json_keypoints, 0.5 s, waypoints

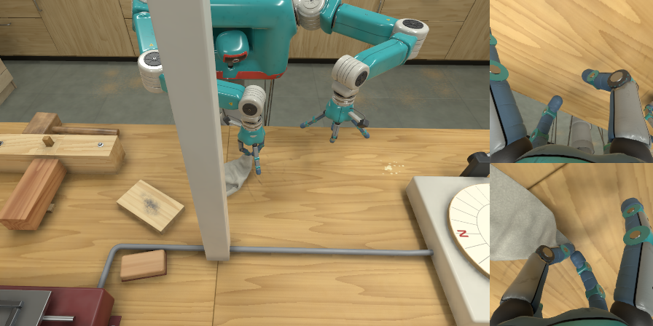R 425 81 886, 0 -1 -100, -29 96 -1, 0, tips 0 -5 123, 75 0 122, 0 8 123, -84 0 118. L 421 332 979, 0 1 -100, 97 -22 0, 38, tips 0 26 123, 96 0 109, 0 -26 123, -95 0 110. Camera 1118 84 1642, -65 -2 -76, -3 100 0
{"right": {"points": [425.0, 82.4, 1006.1, 427.5, 71.9, 886.2, 421.6, 91.0, 886.1], "thumb": [0.0, -5.3, 123.5], "index": [75.1, 0.0, 121.9], "middle": [0.0, 7.6, 122.9], "ring": [-83.7, 0.0, 118.4]}, "left": {"points": [421.2, 330.7, 1099.1, 449.3, 325.0, 979.0, 392.5, 338.0, 979.2], "thumb": [0.0, 26.0, 123.1], "index": [96.1, 0.0, 108.6], "middle": [0.0, -25.7, 123.2], "ring": [-94.6, 0.0, 110.1]}}

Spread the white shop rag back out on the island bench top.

{"right": {"points": [395.1, 109.3, 990.7, 397.5, 98.8, 870.7, 391.4, 117.8, 870.6], "thumb": [0.0, 9.2, 114.0], "index": [75.6, 0.0, 121.5], "middle": [0.0, -12.6, 109.8], "ring": [-84.1, 0.0, 118.1]}, "left": {"points": [421.2, 330.5, 1099.0, 449.5, 324.9, 978.9, 392.4, 337.9, 979.2], "thumb": [0.0, 25.1, 122.8], "index": [95.5, 0.0, 108.9], "middle": [0.0, -25.5, 123.2], "ring": [-97.1, 0.0, 107.7]}}
